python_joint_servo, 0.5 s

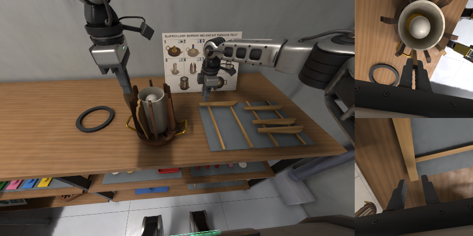R joints 95 26 -105 64 -81 80 -52, 565 -177 72, 0 0 -100, -100 2 0, 31. L joints 135 25 -126 98 -50 74 147, 432 113 225, 0 -1 -100, -100 -5 0, 7. Torso joints 416. Base. Head -5 48. Camera 119 -7 427, 67 -6 -74, -9 -100 0
right.servo_j([1.652, 0.447, -1.833, 1.121, -1.406, 1.398, -0.899])
right.gripper.move(0.031)
left.servo_j([2.357, 0.434, -2.207, 1.703, -0.876, 1.296, 2.558])
left.gripper.move(0.007)
torso.move(0.416)
base.move(0.000, 0.000, 0.000)
head.move(-0.088, 0.836)

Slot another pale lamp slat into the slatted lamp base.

left.servo_j([2.341, 0.433, -2.217, 1.718, -0.892, 1.270, 2.568])
left.gripper.move(0.000)
